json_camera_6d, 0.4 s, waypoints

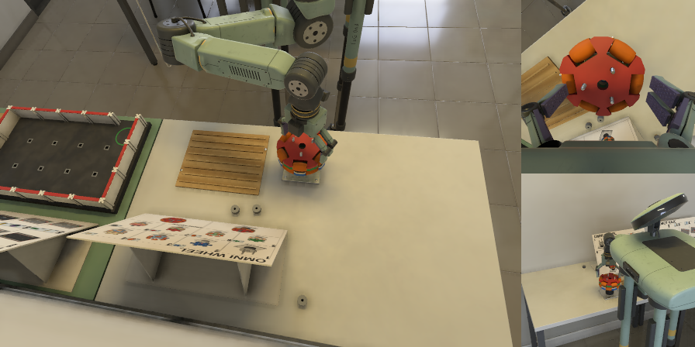R 117 -76 844, 11 47 87, 76 52 -38, 120. Base. Camera 838, -12 -47 -88
{"arm": {"position": [0.117, -0.076, 0.844], "rotation": [0.635, -0.712, 0.301, 0.764, 0.520, -0.381], "gripper": 0.120}, "base": [0.000, 0.000, 0.000]}

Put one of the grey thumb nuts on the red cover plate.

{"arm": {"position": [0.064, -0.034, 0.827], "rotation": [0.638, -0.711, 0.296, 0.761, 0.525, -0.381], "gripper": 0.080}, "base": [-0.001, 0.000, 0.000]}
